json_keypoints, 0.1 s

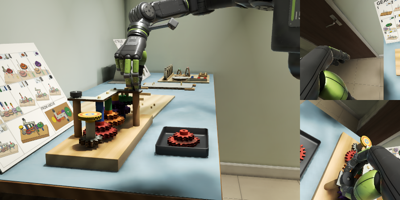R 387 -342 972, 0 0 -100, 62 79 0, 22, tips 15 29 124, 24 66 125, 6 66 125, -10 41 57, -22 41 52. L 424 -45 1272, 0 0 -100, -100 0 0, 96, tips 15 12 123, 21 -106 124, 4 -106 125, -13 -107 122, -28 -104 102. Base. Camera 665 492 1108, -35 -91 -20, -93 36 0
{"right": {"points": [387.7, -341.3, 1092.4, 374.6, -357.9, 972.4, 400.2, -325.1, 972.3], "thumb": [14.6, 29.2, 123.9], "index": [23.8, 65.6, 124.9], "middle": [6.3, 66.1, 124.9], "ring": [-9.7, 41.0, 56.9], "little": [-21.6, 40.9, 51.7]}, "left": {"points": [423.9, -45.1, 1392.2, 365.7, -44.9, 1272.3, 481.7, -44.9, 1272.1], "thumb": [15.0, 12.0, 123.1], "index": [21.1, -105.6, 124.2], "middle": [4.0, -106.2, 125.3], "ring": [-12.6, -106.9, 121.5], "little": [-28.1, -104.4, 102.2]}, "base": [0.0, 0.0, 0.000]}

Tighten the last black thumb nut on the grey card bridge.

{"right": {"points": [386.1, -340.4, 1091.1, 375.1, -348.0, 971.1, 397.1, -333.0, 971.0], "thumb": [17.5, 43.2, 119.9], "index": [22.6, 58.8, 123.1], "middle": [5.8, 58.2, 121.9], "ring": [-9.8, 41.0, 56.7], "little": [-21.5, 41.7, 50.9]}, "left": {"points": [424.3, -45.5, 1392.0, 366.1, -45.3, 1272.1, 482.1, -45.3, 1271.9]}}
